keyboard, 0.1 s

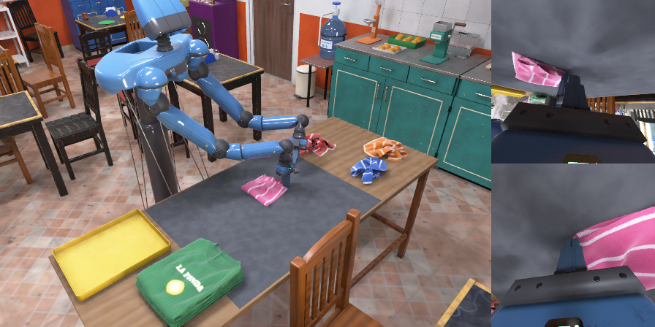R 169 1160 1524, 3 100 -3, -76 0 -64, 2. L 221 1098 1635, -22 77 -60, 94 0 -34, 0. Base. Camera 1981, -2 56 83, 100 3 0

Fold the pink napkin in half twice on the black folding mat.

R> a2 r7 s1 i1 l2 z4
